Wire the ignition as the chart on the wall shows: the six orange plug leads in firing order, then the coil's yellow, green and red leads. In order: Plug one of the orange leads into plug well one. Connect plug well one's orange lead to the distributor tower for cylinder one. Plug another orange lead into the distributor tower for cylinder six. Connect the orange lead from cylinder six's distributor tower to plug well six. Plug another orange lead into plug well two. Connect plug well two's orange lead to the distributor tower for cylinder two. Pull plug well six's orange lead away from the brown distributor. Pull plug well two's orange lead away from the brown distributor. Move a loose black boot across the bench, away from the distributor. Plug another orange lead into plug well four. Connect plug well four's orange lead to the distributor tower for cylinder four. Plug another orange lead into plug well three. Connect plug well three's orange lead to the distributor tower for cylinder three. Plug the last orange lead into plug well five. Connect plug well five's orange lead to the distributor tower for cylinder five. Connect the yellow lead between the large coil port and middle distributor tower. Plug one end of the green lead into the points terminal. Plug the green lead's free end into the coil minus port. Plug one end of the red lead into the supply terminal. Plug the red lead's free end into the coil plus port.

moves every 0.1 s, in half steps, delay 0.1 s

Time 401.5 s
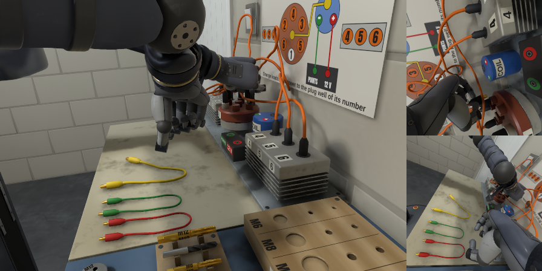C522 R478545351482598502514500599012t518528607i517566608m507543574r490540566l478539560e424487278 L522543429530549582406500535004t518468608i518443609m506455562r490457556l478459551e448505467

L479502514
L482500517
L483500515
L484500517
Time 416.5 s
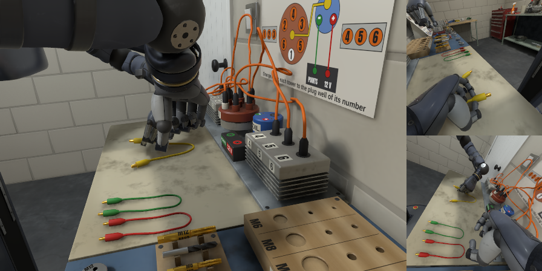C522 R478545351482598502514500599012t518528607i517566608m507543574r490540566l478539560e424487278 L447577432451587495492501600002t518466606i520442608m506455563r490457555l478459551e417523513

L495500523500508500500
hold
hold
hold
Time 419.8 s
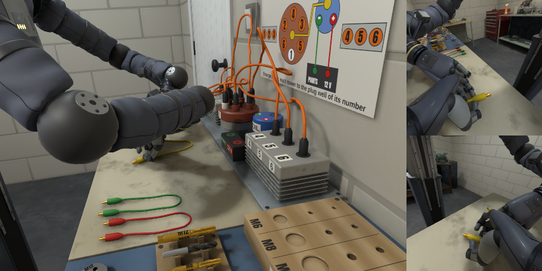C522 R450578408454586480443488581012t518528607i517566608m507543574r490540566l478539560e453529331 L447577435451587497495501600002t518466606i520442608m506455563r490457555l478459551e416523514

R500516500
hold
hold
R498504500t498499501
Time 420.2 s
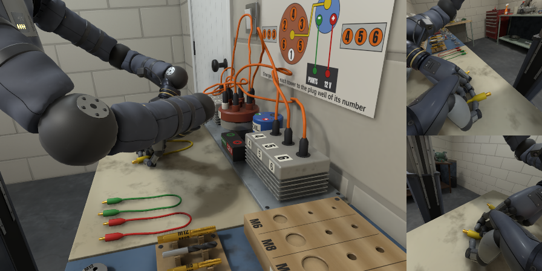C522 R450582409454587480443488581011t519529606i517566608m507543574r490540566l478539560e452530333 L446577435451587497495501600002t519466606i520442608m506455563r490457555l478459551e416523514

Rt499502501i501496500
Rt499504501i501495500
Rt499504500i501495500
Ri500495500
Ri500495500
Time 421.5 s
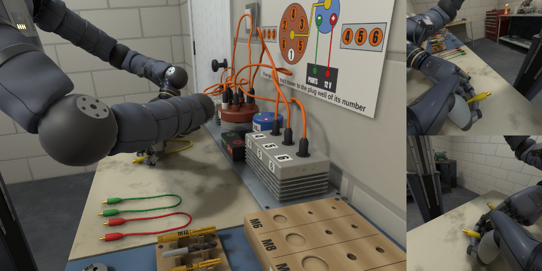C522 R450582409454587481443488581002t519534605i518558608m507543569r491540561l479539556e452530332 L447577435451587497495501600002t519466607i520443608m506455563r490457555l478459551e416523514

L500498500
R498496500m500500497r500501497l500501498 L500494500
R498490500 L500488502500500498500
R502482498501502496500t502520488i505480486m500501497r500501498l500501498 L502482502501498494500
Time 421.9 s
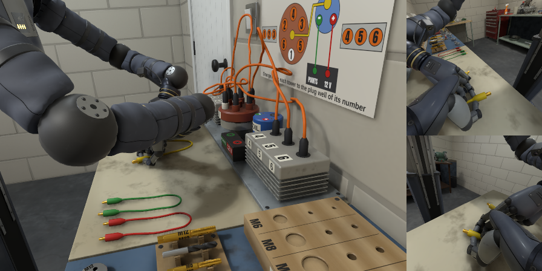C522 R450581408454586480443488581002t518534606i518558608m507544565r490541558l479540553e452530332 L447576435451587497495501600002t519466607i520443608m506455563r490457555l478459551e416522515

R507474497502506492500t501516491i503483490r500501498l500501498 L507478506500496490500
R512468492503510484500t501512494i503487493m500501498r500501498l500501498 L514472511502494480500
R519466490505514477500t500510495i502489494m500501498 L521468515502490470500
R525464489506516471500m500501499r499501499l500501499 L527462516504488460500
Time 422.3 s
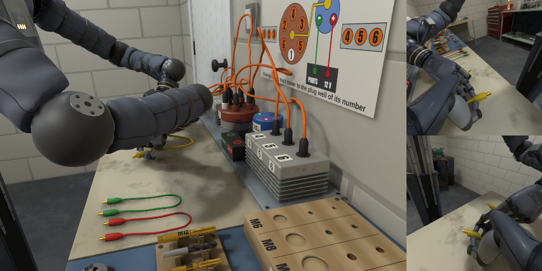C522 R452577408459590483446490583002t518534606i518558608m507545563r490542556l478541551e452528328 L448572436459591497493500600002t519466607i520443608m506455563r490457555l478459551e415520518

R529462488508518465500 L531458517506486454500e477466540
R534462487510518461500 L534452515506488452500
R537462488513518458500 L532448511508490453500
R544462487515516456500 L535444507510492453500
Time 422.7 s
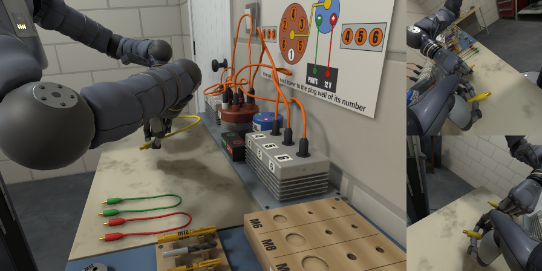C522 R460568406485599494457499590003t518534606i518558608m507545562r490543555l478542550e450521314 L457562440495600499483500598002t519466607i520443608m506455563r490457555l478459551e409512527

R547462490518514455500 L538442504510492453500
R549464490518514453500e479474453 L538440502510494451500
R551464492519514451500 L541440501510494451500
R554466495517512450500t502511494i503488493m500500501l501500501 L545440499510496451500
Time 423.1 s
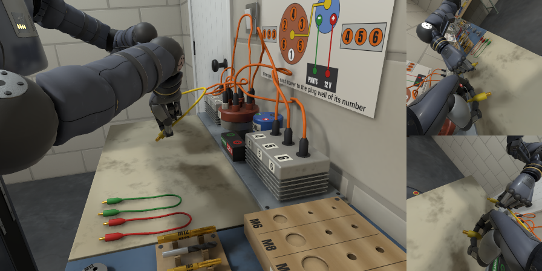C522 R470561404516599506466500594003t517534606i518558608m507545562r490543555l478542550e447517306 L466551441526596506478500597002t519466607i520443608m506455563r490457555l478459551e409509529

R557470500515510450500 L549442498512498452500t502488493i501511494
R561472501515510450500t502514492i501485491r500501501 L554446497512498453500t501489494i500510495
R563474501515508450500t503517490i498484489 L556450496512498455500
R565476504512506452500t505519488i499482488 L558456496511498459500t501488493i501510494
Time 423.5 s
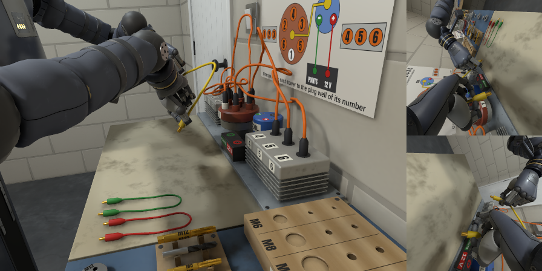C522 R486553404555582515475500597003t516534607i522558608m507546563r490543556l478542551e441516300 L479536441561578516475500597002t519466606i518443608m506455563r490457555l478459551e412509527

R568478506510506453500t505521487i503480487 L560462496509496465500t502486492i503512493
R575484512508506461500t504523485i505479485 L566470498508496471500t502484490i503514491
R581488515507504469500 L570478497505498475500t502482489i503517489
R588492519505502477500 L572484497505498478500t502480487i501520486
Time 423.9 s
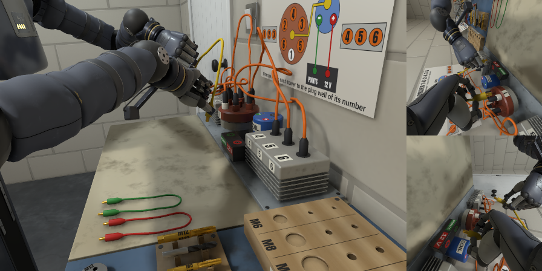C522 R503547406578560517479500598003t518534606i518558608m507546563r490543556l478542551e441521303 L494528440578559522473500596002t519465606i520442608m506455563r490457555l478459551e417511522

R592494520504500480500 L566488498506496483500t502478485i504521484
R588498519503500486500 L542492497t501480488i504519487
R584498520502500490500 L513498499501500496500t501480488
R577500521502500492500
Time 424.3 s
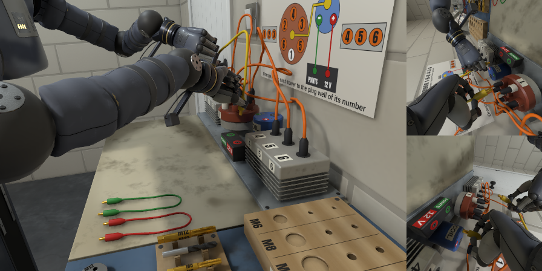C522 R523546410586549518479500598003t518534606i518558608m507546563r490543556l478542551e449520311 L506525440582551525471499596000t520462605i519445606m506455563r490457555l478459551e421512519

R569500521 Lt501481488i504519487
R559502519 Lt500485491i503516490m500500499l500499500
R550502515t502521487i505479486r500500499 Lt499489494i502512493r500499499l500499499
R529502506t502518490i504482489l500500499 Lt500491495i502510494r500500499
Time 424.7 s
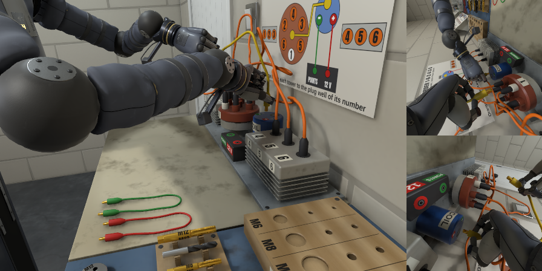C522 R537546415587546518479500598003t518534606i518558608m507546563r490543556l478542551e457516318 L505525440583550525471500596000t519462605i519445607m506455562r490456555l478458550e420512519

R510502500t501514493i503485492m500500499
R500500500t501511495i503488494 Lt500490495l500500501
Rt501511494
L500498500
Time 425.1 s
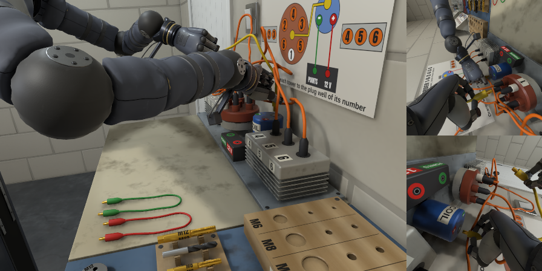C522 R540546415587546518479500598003t517533607i523558609m507546562r490543555l478542550e458515319 L505525440583550525471500596000t519462605i519445607m506455562r490457555l478458550e420512519

hold
hold
L500500500
hold
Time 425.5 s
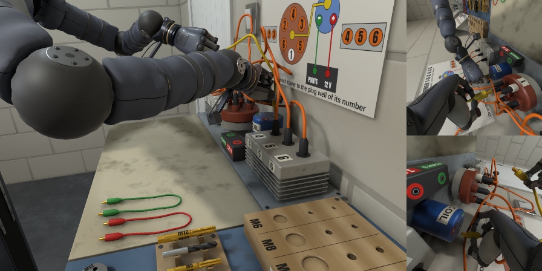C522 R540546415587546518479500598003t516533607i525557609m507545562r490543555l478542550e458515319 L505525440583550525471500596000t519462605i519445608m506455562r490457555l477457551e421512519

hold
hold
hold
Li502511494m500500501r500500501l501501500
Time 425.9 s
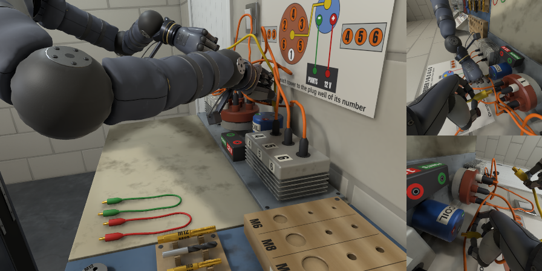C522 R540546415587546518479500598003t516533607i525557609m507545562r490543555l478542550e458515319 L505525440583550525471500596000t519462605i519445608m506455562r490457555l477457551e421512519

hold
hold
hold
hold
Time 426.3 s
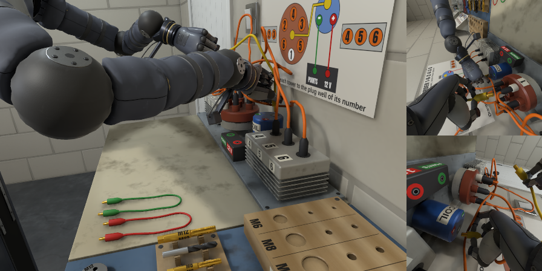C522 R540546415587546518479500598003t516533607i525557609m507545562r490543555l478542550e458515319 L505525440583550525471500596000t518462605i522445608m506455563r490457556l478458551e421512519

hold
hold
hold
R500500500504500501500
R500500498514500503500
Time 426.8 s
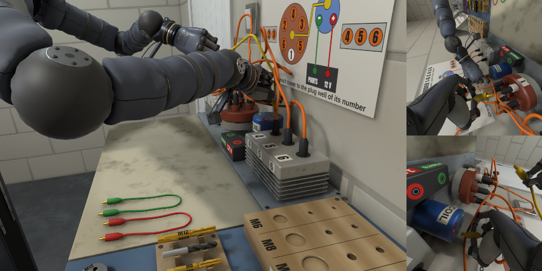C522 R540546415587546518479500598003t516533607i525557609m507545562r490543555l478542550e458515319 L505525440583550525471500596000t517462605i522445608m506455563r490457556l478458551e420512519

R501502494523500505500
R502502492529500506500t503514493i496488493m500500501l500500501
R502500492531500507500
R501502496525500505500t503516491i495487492
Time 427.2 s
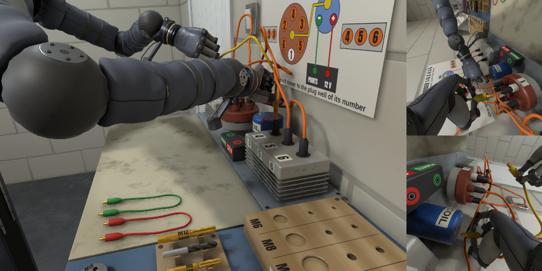C522 R540546414585545527480482596002t515533607i527556608m507545562r490543555l478542551e458511316 L505525440583550525471500596000t517462605i522445608m506455563r490457556l478458551e420512519

R504504499518500504500t504514492i494490494
R503508507
R504508511t504513493i498488493
Rt504514492i496488493
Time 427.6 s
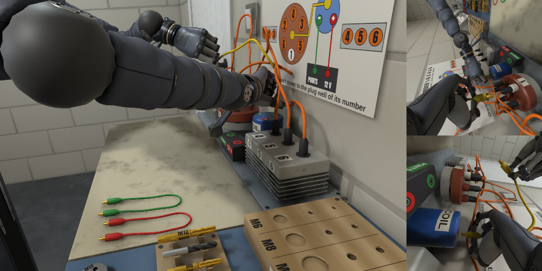C522 R540547415584544531480471594002t515533607i525556609m507546563r490543556l478543551e461506316 L505525440583550525471500596000t517462605i522445608m506455563r490457556l478458551e421512519

Ri495489494
R500500502t504513493
Ri499488492
Rt503516491i495487491
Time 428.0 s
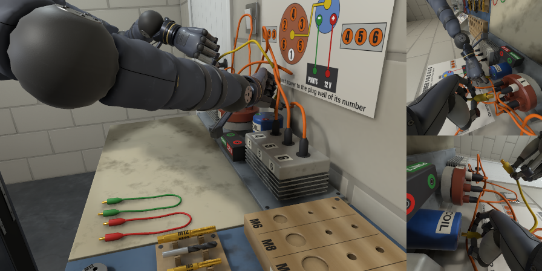C522 R540548416584544531480471594002t515533608i527556609m507546563r490543556l478543551e461506317 L505525440583550525471500596000t517462605i522445608m506455563r490457556l478458551e421512519

R500500500t504515492i494489493
Rt504513493i495489494
Rt504513493i500487492
hold
